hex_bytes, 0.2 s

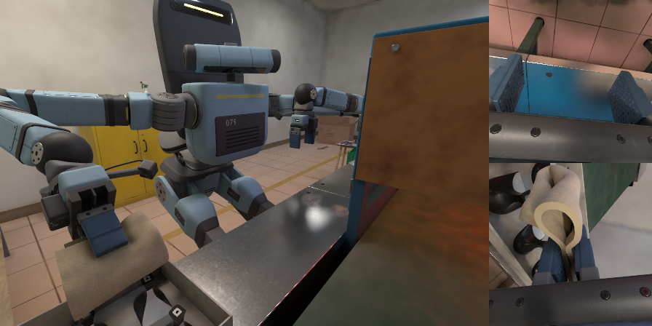R -181 194 269, 61 57 -55, 43 -82 -38, 12. L 215 181 866, 0 100 0, 68 0 73, 94. Camera 1060, 0 29 96, 100 1 0

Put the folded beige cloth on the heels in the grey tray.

7F27917DD75D801808EC8800800800800800800000
